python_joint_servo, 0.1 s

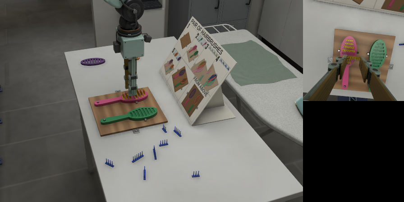R joints -7 45 89 -1 46 9, 881 98 968, -1 -1 -100, -2 -100 1, 41. Torso joints 153. Base. Camera 577 -1039 1779, 26 76 -60, 95 -32 1
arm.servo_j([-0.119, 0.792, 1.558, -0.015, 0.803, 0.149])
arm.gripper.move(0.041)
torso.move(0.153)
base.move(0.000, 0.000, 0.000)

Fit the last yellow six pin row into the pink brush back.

arm.servo_j([-0.136, 0.806, 1.556, 0.005, 0.779, 0.128])
arm.gripper.move(0.032)
